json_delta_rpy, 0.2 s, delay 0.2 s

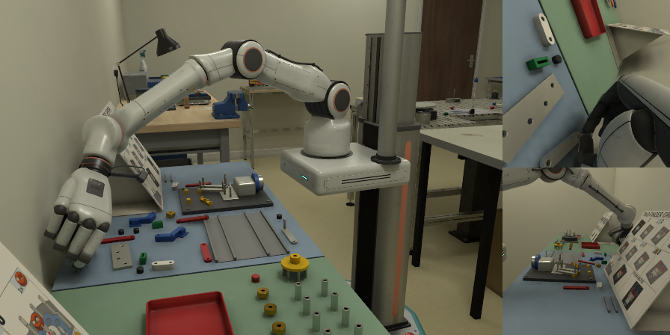R 830 374 837, 49 6 -87, -12 99 0, 0, tips 24 55 153, 26 76 156, 9 62 100, -14 57 89, -30 56 80. Base. Camera 717 1244 1264, -29 -92 -28, -95 31 -2

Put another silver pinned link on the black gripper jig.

{"arm": {"position": {"x": 0.2, "y": 0.1, "z": 3.3}, "middle": {"middle_x": 0.1, "middle_y": 0.2, "middle_z": -2.8}, "ring": {"ring_x": -0.9, "ring_y": 1.0, "ring_z": -2.6}, "little": {"little_x": -1.0, "little_y": 0.5, "little_z": -1.3}}}
